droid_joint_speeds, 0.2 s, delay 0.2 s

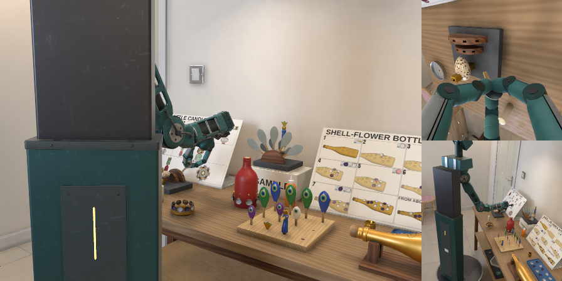R joints 43 22 77 64 -76 123, 527 -180 119, 32 40 -86, -88 -21 -42, 3, tips 0 -7 151, 7 4 151, -11 6 153. Torso joints 693. Base. Camera -835 -166 424, 99 -7 -16, -6 -100 2

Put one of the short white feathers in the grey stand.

[-0.11, 0.08, -0.28, 0.06, 0.20, -0.15, 1.00, 0.000, 0.000, 0.000, 0.000, 0.000, 0.000, 0.000, 0.000, 0.000, 0.000, 0.000, 0.000, 0.00]
